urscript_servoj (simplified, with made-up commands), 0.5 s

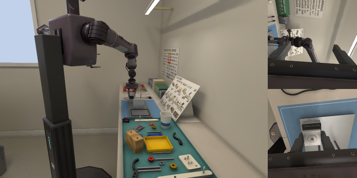R joints 74 -3 -112 41 -64 4 -89, 554 -17 932, 0 0 -100, 73 -68 0, 42. L joints 26 105 -81 120 47 34 -13, 429 305 1241, 71 -71 0, 0 0 100, 110. Torso joints 930. Base. Camera -413 -919 1349, 72 65 -26, 67 -74 2
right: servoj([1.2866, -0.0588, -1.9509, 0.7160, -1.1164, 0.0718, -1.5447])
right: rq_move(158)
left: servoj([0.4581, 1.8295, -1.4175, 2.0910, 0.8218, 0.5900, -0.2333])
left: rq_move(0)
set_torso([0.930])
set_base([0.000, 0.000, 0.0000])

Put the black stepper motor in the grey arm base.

right: servoj([1.2843, -0.0636, -1.9530, 0.7062, -1.1148, 0.0748, -1.5479])
right: rq_move(131)
